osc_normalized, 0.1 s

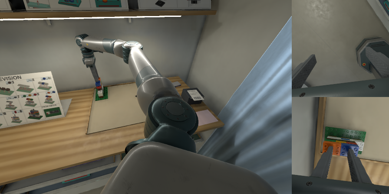R 648 -637 148, 0 0 -100, -55 84 0, 38. L 495 489 425, 0 0 -100, 0 -100 0, 128. Base. Head -72 41. Camera 80 -80 578, 22 -72 -66, -95 -30 0

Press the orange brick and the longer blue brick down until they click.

[0.001, 0.001, -0.014, 0.000, 0.000, 0.000, 0.40, 0.000, 0.000, 0.000, 0.000, 0.000, 0.000, -1.00, 0.000, 0.000, 0.000, 0.000, 0.000]
